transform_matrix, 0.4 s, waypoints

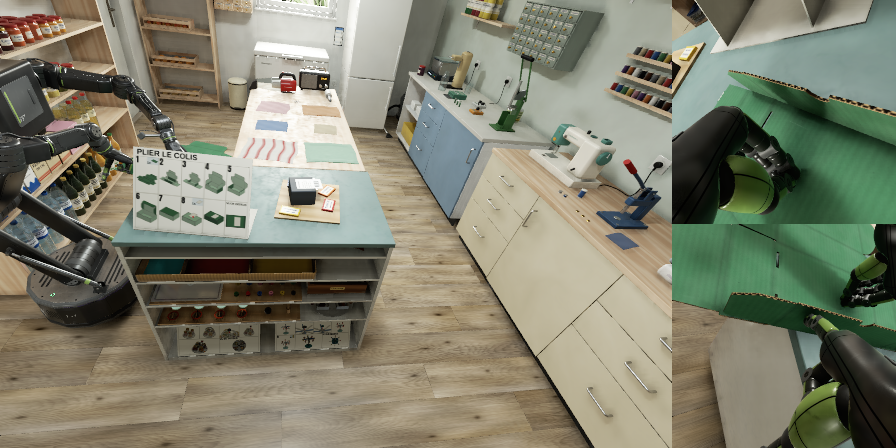R 393 -119 916, -18 -16 -97, 72 65 -24, 89, tips 15 -12 123, 25 144 97, 6 40 64, -10 38 59, -21 37 54. L 592 -8 877, 1 0 -100, -62 78 -1, 0, tips 13 -46 122, 21 -49 125, 5 -49 125, -13 -51 121, -27 -53 109. Base. Camera 1001 -1382 1701, 21 75 -63, 98 -17 12
right matrix: -0.671 0.720 -0.178 0.393 0.741 0.651 -0.162 -0.119 -0.001 -0.240 -0.971 0.916; gripper: 0.089; thumb: 0.015 -0.012 0.123; index: 0.025 0.144 0.097; middle: 0.006 0.040 0.064; ring: -0.010 0.038 0.059; little: -0.021 0.037 0.054
left matrix: -0.784 -0.620 0.012 0.592 -0.620 0.784 -0.001 -0.008 -0.008 -0.008 -1.000 0.877; gripper: 0.000; thumb: 0.013 -0.046 0.122; index: 0.021 -0.049 0.125; middle: 0.005 -0.049 0.125; ring: -0.013 -0.051 0.121; little: -0.027 -0.053 0.109
base: 0.000 0.000 0.000

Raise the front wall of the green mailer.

right matrix: -0.659 0.730 -0.180 0.398 0.752 0.640 -0.157 -0.118 0.001 -0.239 -0.971 0.916; gripper: 0.091; index: 0.030 0.146 0.093; middle: 0.006 0.041 0.064; little: -0.021 0.038 0.054
left matrix: -0.785 -0.619 0.006 0.591 -0.619 0.785 0.004 -0.009 -0.007 0.000 -1.000 0.870; thumb: 0.019 -0.072 0.108; index: 0.019 -0.033 0.117; middle: 0.005 -0.042 0.121; ring: -0.013 -0.052 0.122; little: -0.028 -0.053 0.109
